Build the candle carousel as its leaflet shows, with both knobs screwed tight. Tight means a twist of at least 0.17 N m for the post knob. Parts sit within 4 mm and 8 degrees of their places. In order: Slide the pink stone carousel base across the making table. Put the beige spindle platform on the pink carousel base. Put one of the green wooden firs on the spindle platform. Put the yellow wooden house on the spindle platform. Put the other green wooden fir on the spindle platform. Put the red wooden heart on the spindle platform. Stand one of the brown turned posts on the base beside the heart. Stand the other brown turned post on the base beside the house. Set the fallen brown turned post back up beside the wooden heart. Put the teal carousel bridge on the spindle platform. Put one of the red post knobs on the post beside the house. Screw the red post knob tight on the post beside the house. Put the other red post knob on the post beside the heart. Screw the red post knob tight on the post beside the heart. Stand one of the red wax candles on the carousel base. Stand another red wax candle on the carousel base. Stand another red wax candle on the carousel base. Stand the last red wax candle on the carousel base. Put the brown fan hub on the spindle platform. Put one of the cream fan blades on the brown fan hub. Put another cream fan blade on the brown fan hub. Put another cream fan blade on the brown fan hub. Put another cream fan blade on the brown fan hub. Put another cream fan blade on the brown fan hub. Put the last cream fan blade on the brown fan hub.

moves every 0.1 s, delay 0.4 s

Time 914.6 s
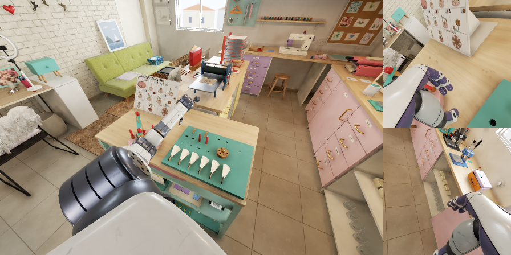C542 R613576276500600500592500538096t515488623i521606624m504606625r487607622l472604602e626541192 L481645421499600501566501425034t515478624i524429626m507429625r490460566l479461559e451613335 E551542

L533508488
L516504494
hold
hold
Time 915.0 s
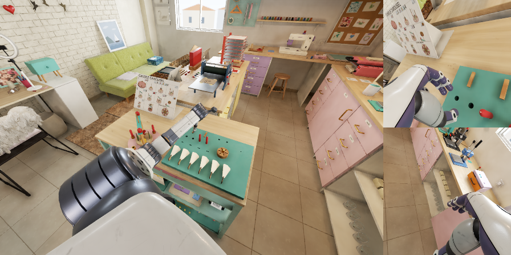C542 R613576276500600500592500538096t515488623i521606624m504606625r487607622l472604602e626541192 L505650412499600500543500410034t515478624i524429626m507429625r490460566l479461559e458618332 E551542

hold
hold
L501511500t500502500i500498500m500498500
L501522500
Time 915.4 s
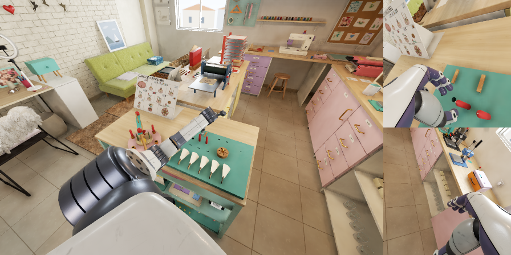C542 R613575276500600500592500538096t515488623i521606624m504606625r487607622l472604602e626541192 L514652409500600500541500409034t515478624i524429626m507429625r490460566l479461559e463619331 E551542

L502528500
L501523501
L500514500
hold
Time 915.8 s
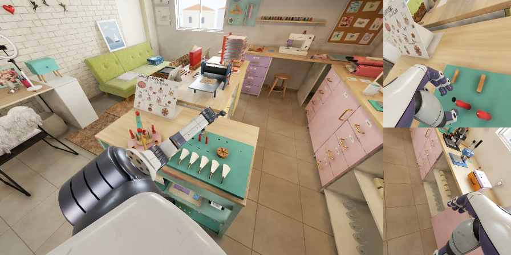C542 R613575276500600500592500538096t515488623i521606624m504606625r487607622l472604602e626541192 L514653409500600500541500409035t515478624i524428626m507428625r490460566l479461559e463619331 E551542

hold
hold
hold
Lt500494500i500507500m500505500
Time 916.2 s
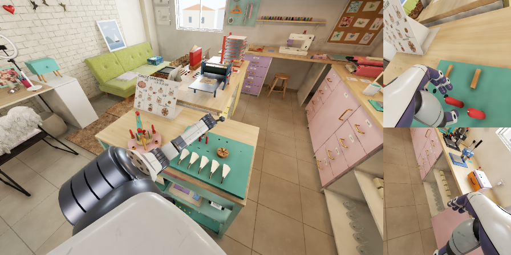C542 R613575276500600500592500538096t515488623i521606624m504606625r487607622l472604602e626541191 L514663409500600500541500409038t515479624i524427626m507427625r490460566l479461559e464621328 E551542

hold
Li500507500m500505500
Lt500496500i500507500m500505500
Lt500496500i500507500m500505500
Lt500496500i500507499m500505500
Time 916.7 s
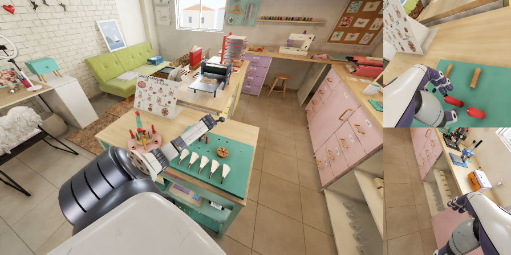C542 R613575276500600500592500538096t515488623i521606624m504606625r487607622l472604602e626541191 L514663409500600500541500409032t515476624i524430626m507430625r490460566l479461559e464621328 E551542

Lt500496500i500507499m500505500
Lt500496500i500506500m500505500
Lt500495500i499505500m500505500
Lt500495500i499505500m500505500
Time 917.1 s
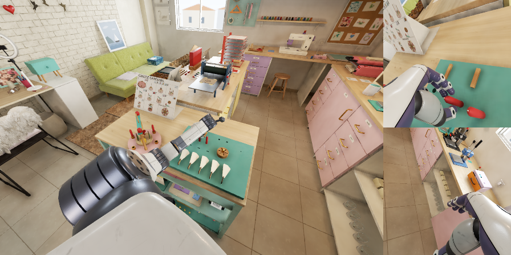C542 R613575276500600500592500538096t515488623i521606624m504606625r487607622l472604602e626541191 L514663409500600500541500409019t515471624i524439626m507436625r490460566l479461559e464621328 E551542

Lt500500499i499501500m500506500
Lt500501499i500500499m500503499
L500496500t501491498i499505498
L501488500t501485497i499506498m499502498r500500497l500500497
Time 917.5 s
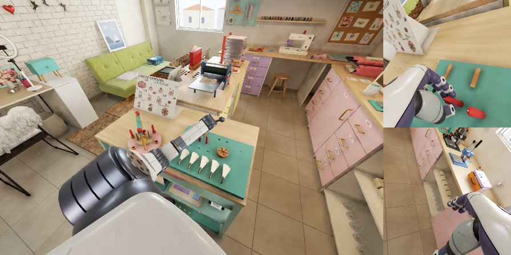C542 R613575276500600500592500538096t515488623i521606624m504606625r487607622l472604602e626541191 L514663409500600500541500409009t515467625i524445626m507442626r490460566l479461559e464621328 E551542

L499482497i499506498m499503498l501500497
L497480490500501500500i498507498m499505498r500500497
L490480482501502500500t501490497r500500497l501499498
L483478475501503501500l501500498
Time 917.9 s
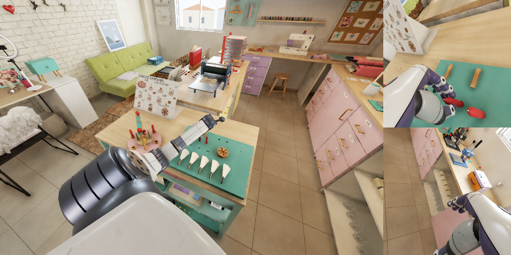C542 R613575276500600500592500538096t515488623i521606624m504606625r487607622l472604602e626541191 L514662408500600500541500409007t515467624i524446626m507444625r490460566l479461559e464621328 E551542

L472476470501503501500t502489496i498508497m500506497r500500497l500500498e461500489
L462474467501503501500t502487496r500500497l500500498e451496486
L452473466501503500500t502486495m500507496l500500498
L447474468501502500500t502485495i498508497r499499498l500499498
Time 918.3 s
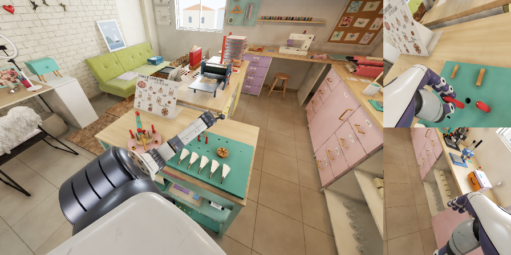C542 R613576276500600500592500538096t515488623i521606624m504606625r487607622l472604602e625541191 L512654404500600501540501408005t514465625i524446626m506444626r490460561l479460556e460621328 E551542

L442476471r499499498
L440480475500501501500l500499499
L438482479r500499499l500499499
L436484482
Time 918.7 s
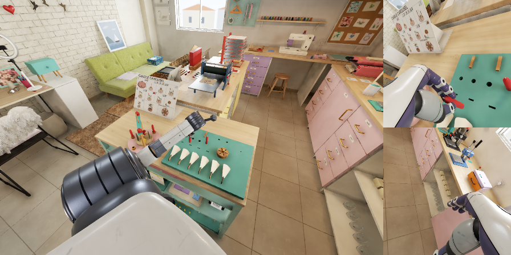C542 R613576276500600500592500538096t515488623i521606624m504606625r487607622l472604602e626541191 L496643391499600503536503407005t514465624i524447626m506444625r491460558l479460553e442621322 E551542

L436486484
L435488485r500499499e470491454
L435490488e475490456
L435492493e480490458
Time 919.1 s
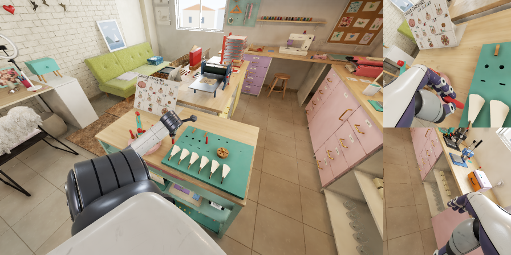C542 R613576276500600500592500538096t515488623i521606624m504606625r487607622l472604602e626541191 L472635381499600504535504406005t514465624i524447626m506444625r490458557l478459552e422617309 E551542

L433495497e485490462
L432498501e488490469
L433502505e490490476
L434507510
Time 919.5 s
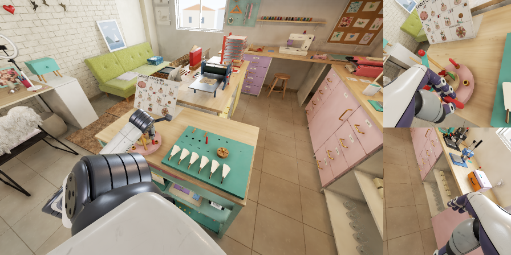C542 R613575276500600500592500538096t515488623i521606624m504606625r487607622l472604602e626541192 L446630375499600504535504406005t514465624i524447626m506444625r490458556l478459551e410614290 E551542

L444515515
L458525520
L479535524
L498544527
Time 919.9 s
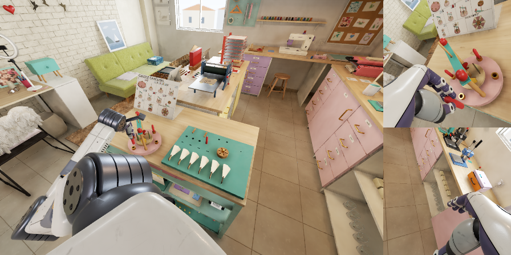C542 R613576276500600500592500538096t515488623i521606624m504606625r487607622l472604602e626541191 L419630376499600503535503406005t514465624i524447626m506444625r490458556l478459551e404610277 E551542

L511544524
L515537516
L512524508
hold
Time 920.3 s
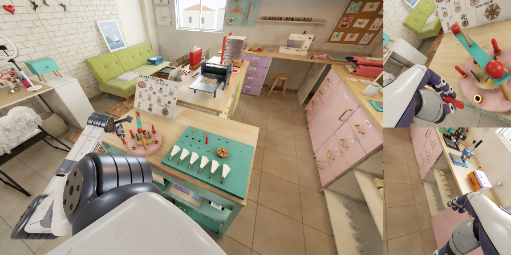C542 R613576276500600500592500538096t515488623i521606624m504606625r487607622l472604602e626541191 L404641384499600503535503406005t514465624i524447626m506444625r490458556l478459551e404609278 E551542

L503503501t502490497i498507497m500504498
L501500500r500499500
hold
L500500500
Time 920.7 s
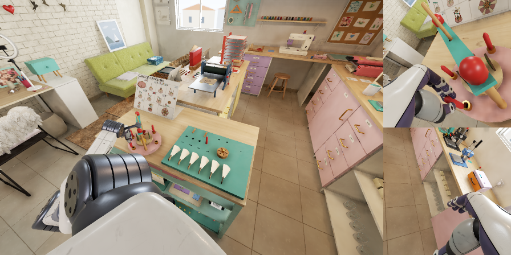C542 R613576276500600500592500538096t515488623i521606624m504606625r487607622l472604602e626541191 L409654389499600503535504406005t514465624i524447626m506444625r490458556l478459551e408614282 E551542

L500503501500500498500
L499505501501500496500
L499504501
hold
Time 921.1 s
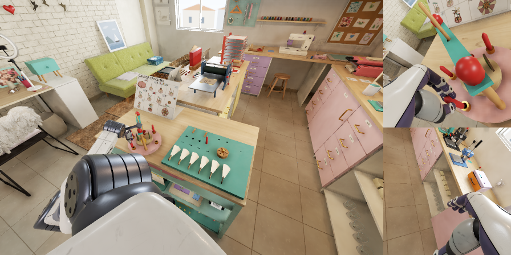C542 R613576276500600500592500538096t515488623i521606624m504606625r487607622l472604602e626541191 L409654390499600504535504406005t514465624i524447626m506444625r490457556l478459551e409615283 E551542

hold
hold
L500500500499500499500
L500500501
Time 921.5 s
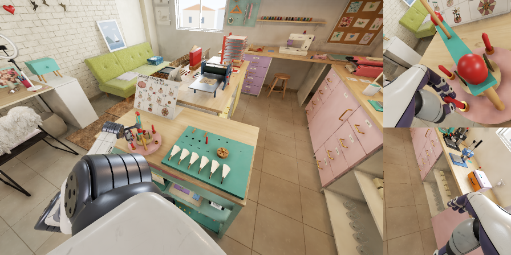C542 R613576276500600500592500538096t515488623i521606624m504606625r487607622l472604602e626541191 L409655390502600505535503406005t514465624i524447626m506444625r490457556l478459551e409615282 E551542

L500502501499500500500
L500504500
L500505500
L500505500
L500505501
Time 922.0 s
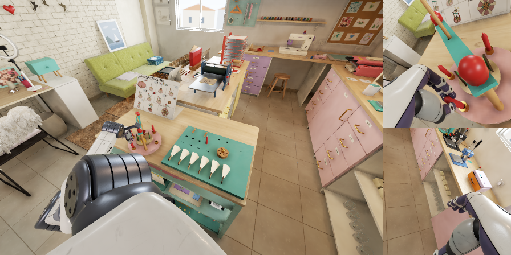C542 R613576276500600500592500538096t515488623i521606624m504606625r487607622l472604602e626541191 L409655390503600504535502406005t514465624i524447626m506444625r490457556l478459551e409615283 E551542

L500505500e499499500
L500506500
L500506499
L500505499
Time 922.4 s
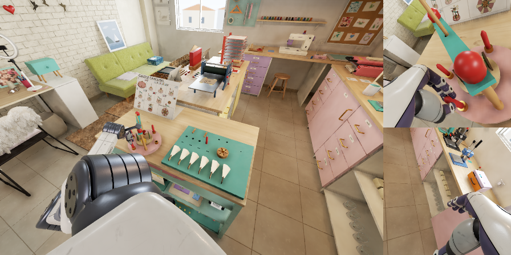C542 R613576276500600500592500538096t515488623i521606624m504606625r487607622l472604602e626541191 L409657390503600503535502406005t514465624i524447626m506444625r490457556l478459551e410615283 E551542

hold
L500500500
Lt502488496i498508497
hold
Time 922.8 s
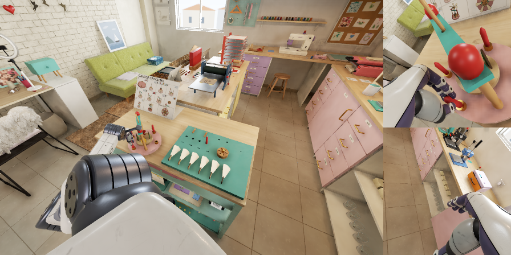C542 R613576276500600500592500538096t515488623i521606624m504606625r487607622l472604602e626541191 L409659390503600503535502406005t514465624i524447626m506444625r490457556l478459551e410615283 E551542

hold
hold
hold
Lt501491498i498506498m500504499
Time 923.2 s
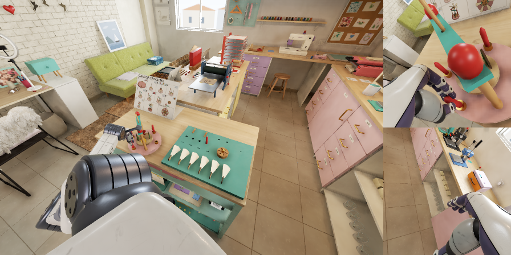C542 R613576276500600500592500538096t515488623i521606624m504606625r487607622l472604602e626541191 L409659390503600503535502406005t514465624i524447626m506444625r490457556l478459551e410615283 E551542

Lt500497499i499502499m500501499
Lt500501500i500499500m500499500
Lt500503500i500497500m500497500
Lt500505500i500495500m500495500
Lt501515500i500480500m500485500r500502503l500501501
Lt501510500i500483499m500488500r500501503l500502505
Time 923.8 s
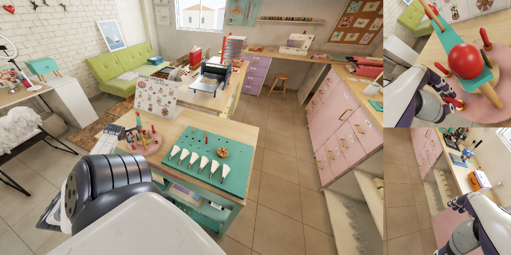C542 R613576276500600500592500538096t515488623i521606624m504606625r487607622l472604602e626541191 L409659390503600503535502406006t514466624i524446626m506443625r490457556l478459551e410615283 E551542

Lt501505500i499490499r500502506l500501504
Lr500501504
Li500501500l501500502
Lr500500502
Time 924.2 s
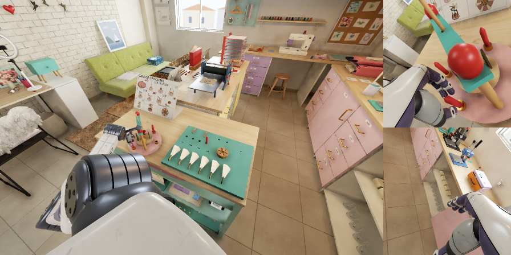C542 R613576276500600500592500538096t515488623i521606624m504606625r487607622l472604602e626541191 L409659390503600503535502406028t515476625i524433626m506432625r490458558l478459552e410615283 E551542

Ll500500502
L500498500r500500502l500500502
L500489500r500500502
L500478499
L501470499l500501501
L502467498
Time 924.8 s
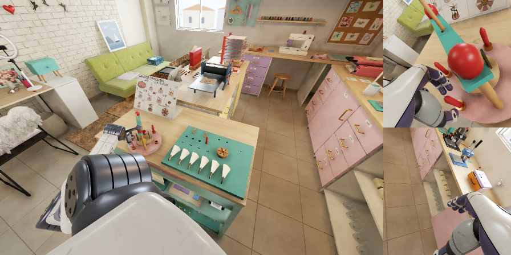C542 R613576276500600500592500538096t515488623i521606624m504606625r487607622l472604602e626541191 L409659390503600503535502406034t515478624i524429625m506428625r490459564l479460557e410615283 E551542

L507460497
L513453495
L526449494
L538450495499501500500e493488518
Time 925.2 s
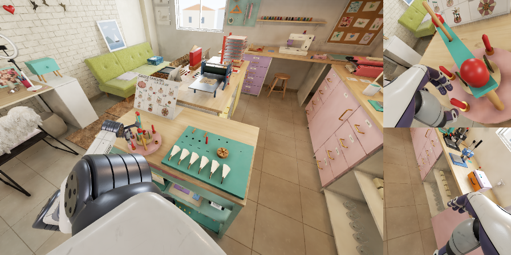C542 R613576276500600500592500538096t515488623i521606624m504606625r487607622l472604602e626541191 L409652390503600503535502406034t515478624i524429625m506428625r490459565l478461559e408614283 E551542

L551460498498504502500
L559471502498507503500
L565484505498509503500
L567493507498509504500e506487541
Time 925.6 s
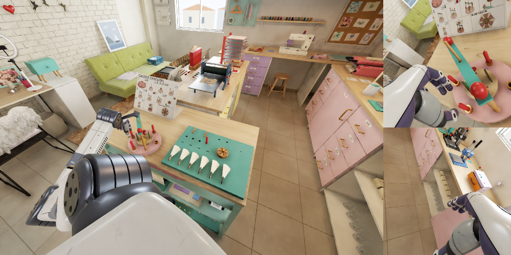C542 R613576276500600500592500538096t515488623i521606624m504606625r487607622l472604602e626541191 L415634388503600504535502406034t515478624i524429625m506428625r490459565l478461559e405610285 E551542

L569500509498509504500e509484545
L569505510498509503500e513483547
L569510510499509503500e517482548
L568513511499509503500
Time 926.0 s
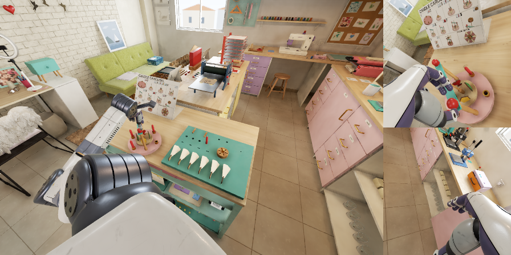C542 R613576276500600500592500538096t515488623i521606624m504606625r487607622l472604602e626541192 L437622388499600502527502404034t515478624i524429625m506428625r490459565l478461559e405606297 E551542

L564516512499508503500
L561518513499508503500
L557521511499508503500
L555523510500508502500e542511526
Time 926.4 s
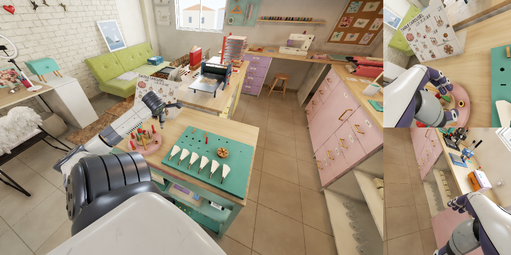C542 R613576276500600500592500538096t515488623i521606624m504606625r487607622l472604602e626541192 L464623392494600500515501401034t515478624i524429625m506428625r490459565l478461559e410599316 E551542

L558526509500508502500
L561528509500509503500
L561530510500508503500
L557533509500506501500
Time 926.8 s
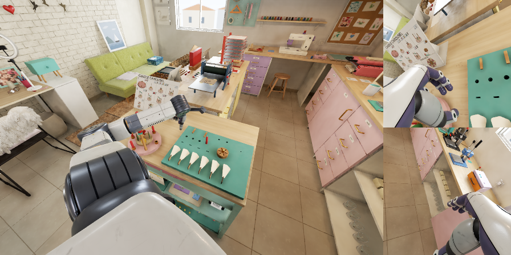C542 R613576276500600500592500538096t515488623i521606624m504606625r487607622l472604602e626541191 L488630397488599499504500400034t515478624i524429625m506428625r490459565l478461559e421591334 E551542

L545533506500503500500
L531528503
L517519501
L507509500
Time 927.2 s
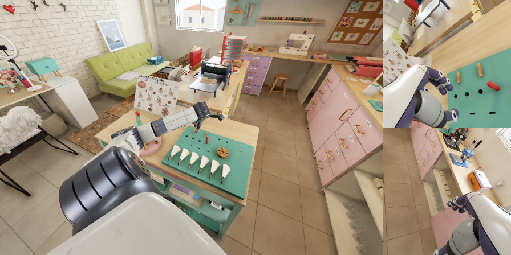C542 R613575276500600500592500538096t515488623i521606624m504606625r487607622l472604602e626541192 L511641401483599500494499400034t515478624i524429625m506428625r490459565l478461559e443602340 E551542

hold
hold
L500502500t500501500i500498500m500499500
L500511500t500502500m500498500
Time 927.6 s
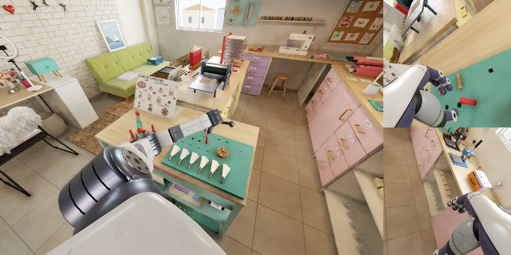C542 R613576276500600500592500538096t515488623i521606624m504606625r487607622l472604602e625541191 L525652403483598500491499400034t515478624i524429625m506428625r490459565l478461559e457609340 E551542

L501521499501501500500
L500525499
L500523499
L500514499
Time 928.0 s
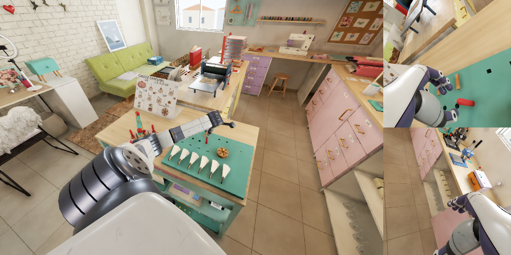C542 R613576276500600500592500538096t515488623i521606624m504606625r487607622l472604602e626541191 L525653403483599501491499400035t515478624i524428625m506428625r490459565l478461559e457609339 E551542

hold
L500501500
hold
hold
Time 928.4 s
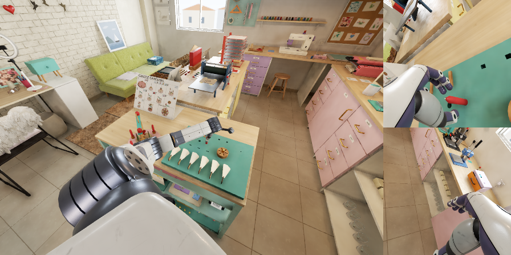C542 R613576276500600500592500538096t515488623i521606624m504606625r487607622l472604602e626541191 L526662403483599502490500400038t515480624i524427625m506427625r490459565l478461559e458612337 E551542

Lt500494500i500504500m500505500
hold
Lt500494500i500504500m500505500
Lt500495500i500504500m500505500
Lt500496500i500504500m500505500
Lt500496500i500504500m500505500
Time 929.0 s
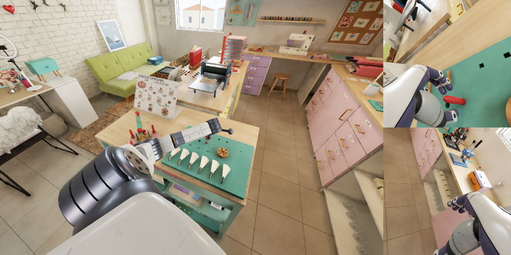C542 R613576276500600500592500538096t515488623i521606624m504606625r487607622l472604602e626541191 L526663403483599502490500400033t515477625i524429625m506429625r490459565l478461559e458612337 E551542

Lt500496500i500504500m500505500
Lt500495500i500504500m500505500
Lt500495500i500504500m500505500
Lt500495500i500504500m500505500
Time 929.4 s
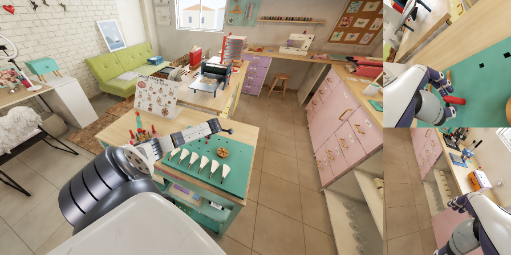C542 R613576276500600500592500538096t515488623i521606624m504606625r487607622l472604602e626541191 L526663403483599502490500400021t515471625i524434625m506436625r490459565l478461559e458612337 E551542

Lt500495500i500504500m500505500
Lt500500499i500505500m500500499
Lt500497499i499500500m500502499
Lt500491497i499502499m500504498l501500499
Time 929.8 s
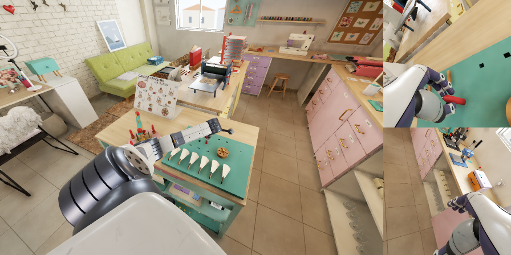C542 R613576276500600500592500538096t515488623i521606624m504606625r487607622l472604602e626541191 L526663403483599502490500400010t515465625i524439625m506442625r490459565l478461559e458612337 E551542

L500496500t501487496i499503498m500506498r500500497l501499497
L500488500i499505498
L496482502r500500497l501500497
L490481503t500490497r500500497l500500498
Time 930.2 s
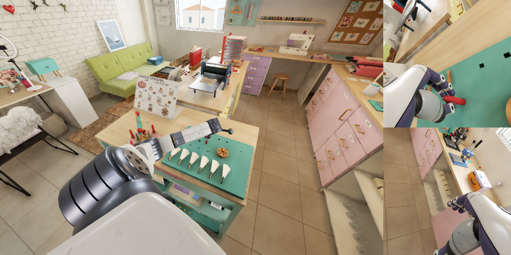C542 R613576276500600500592500538096t515488623i521606624m504606625r487607622l472604602e626541191 L526663403483599502490500400008t515465625i524441626m506443625r490459565l478461559e458612337 E551542

L479483505500499500500l500500498
L468485506r500500497l500500498e472485504
L456487507500498500500e461481502
L445487507500498500500r500499497l500499498
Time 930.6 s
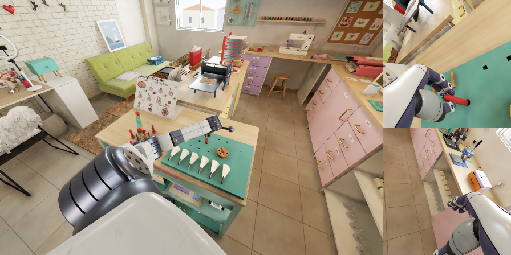C542 R613576276500600500592500538096t515488623i521606624m504606625r487607622l472604602e626541191 L525658403483599502490500400006t516463624i524441625m507444625r490459562l479461556e457611338 E551542

L439489506501497500500
L435491504501497500500
L437494501501498500500r499499499l500499499
L444495498501498500500e455451495
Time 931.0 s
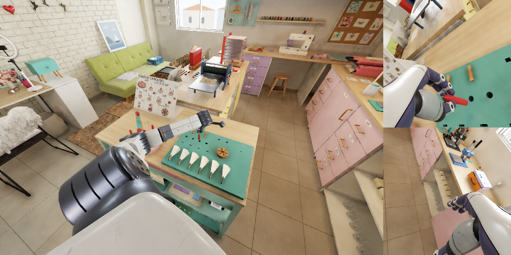C542 R613576276500600500592500538096t515488623i521606624m504606625r487607622l472604602e626541191 L510652406483599502492501400006t516463624i524441625m507444625r491459559l479460553e446606339 E551542

L452497495e464466489
L453499493500498500500r500499499l500499499e469497473
L445503490500497500500e470522457
L438504490501497501500e470521452
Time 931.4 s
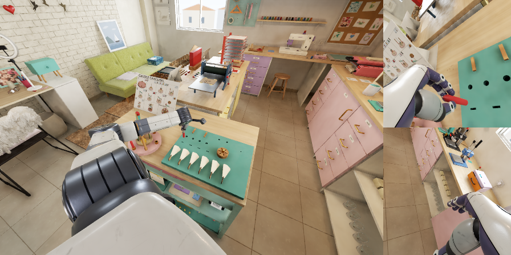C542 R613576276500600500592500538096t515488623i521606624m504606625r487607622l472604602e626541191 L485649407483599503495502400006t516463624i524441625m507443625r490458557l478459552e425593336 E551542

L435506491501498501500t500488496i499506498m499506497e473512454
L444508494t500487496i499507498m499507497e479504464
L458511498t500486496e487502476
L475510502e494501488
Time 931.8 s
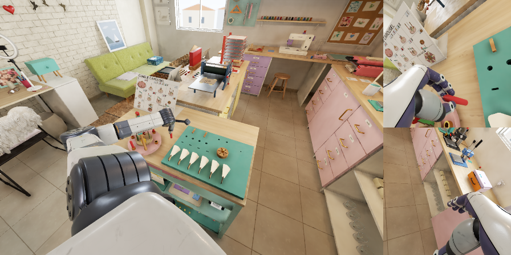C542 R613576276500600500592500538096t515488623i521606624m504606625r487607622l472604602e625541191 L465649403484599503498503400006t516463624i524441625m507443625r490457556l478458551e410588326 E551542

L489505502t501487495e498501496
Lt500491497i499505498m500505498e500500500
L500500500t500492497
hold
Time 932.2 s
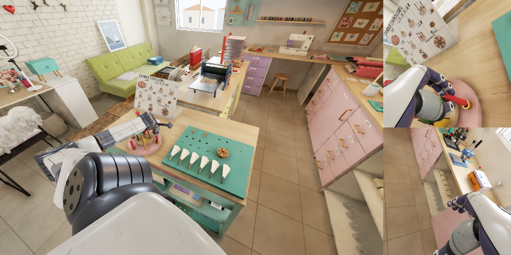C542 R613576276500600500592500538096t515488623i521606624m504606625r487607622l472604602e626541192 L445652402483599504499504400005t515462624i524441625m506444625r490457556l478458551e402592311 E551542

L500501500500499500500
L500504500501499498500
L500508500502500496500
L500507500
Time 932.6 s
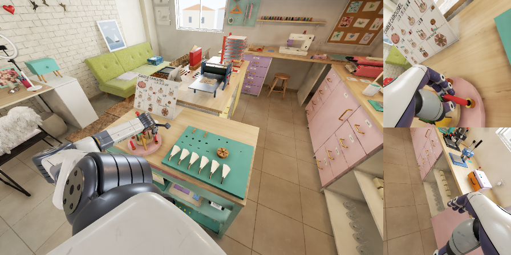C542 R613576276500600500592500538096t515488623i521606624m504606625r487607622l472604602e626541191 L443653402483598504499504400005t515463624i524441625m506444625r490457556l478458551e401592310 E551542

L500503500
hold
hold
hold
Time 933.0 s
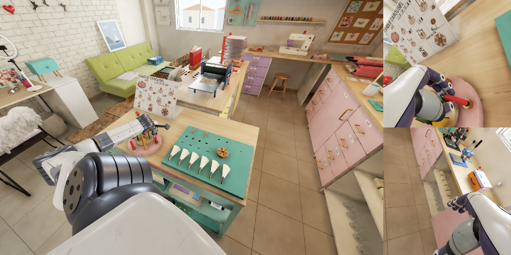C542 R613576276500600500592500538096t515488623i521606624m504606625r487607622l472604602e626541191 L443655402486599505500505400005t515463624i524441625m506444625r490457556l478458551e401593308 E551542

L500501501
L499502501
L499504501
L500505501
L500500500t501489497i499506498
Lt501489496
hold
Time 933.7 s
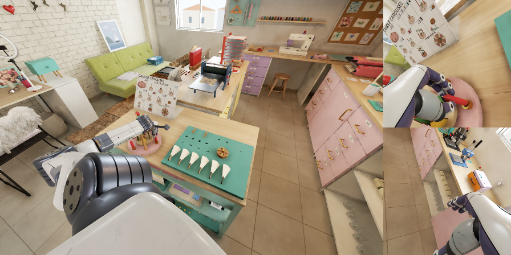C542 R613576276500600500592500538096t515488623i521606624m504606625r487607622l472604602e626541191 L443656402486599505500505400005t515463624i524441625m506444625r490457556l478458551e402594308 E551542

Li498506498
hold
hold
L500498500
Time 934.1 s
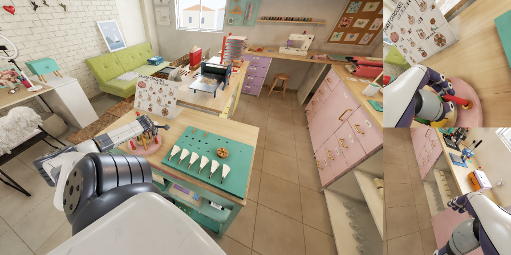C542 R613576276500600500592500538096t515488623i521606624m504606625r487607622l472604602e626541192 L443656402486599506500506400005t515463624i524441625m506444625r490457556l478458551e402594308 E551542

L500497501t500491497i499506498m500504498
hold
hold
hold
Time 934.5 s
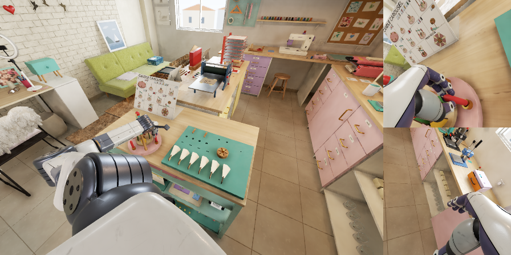C542 R613576276500600500592500538096t515488623i521606624m504606625r487607622l472604602e626541192 L443656402486599505500506400005t515463624i524441625m506445625r490457556l478458551e402594308 E551542

hold
L500500499
L500501498500500501500
L499504498
L500505499
L500506500
